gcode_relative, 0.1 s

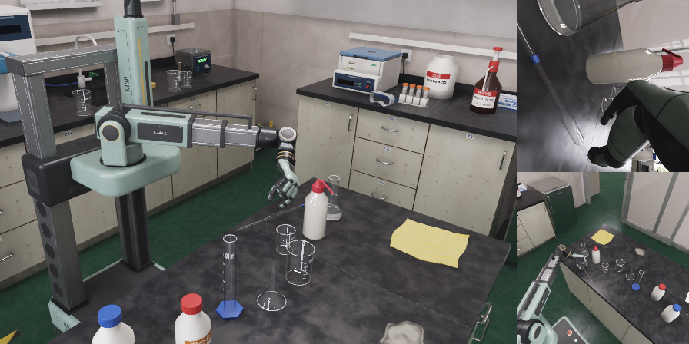R 600 183 60, -16 -68 -71, 97 -25 2, 23, tips 15 20 124, 15 73 125, 6 43 74, -10 40 66. Camera 1317 -868 763, -55 72 -43, 79 61 3

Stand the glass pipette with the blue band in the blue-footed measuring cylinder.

G91 G1 X0.3 Y-0.3 Z-3.0 A0.0 B0.0 C0.0 S22.6
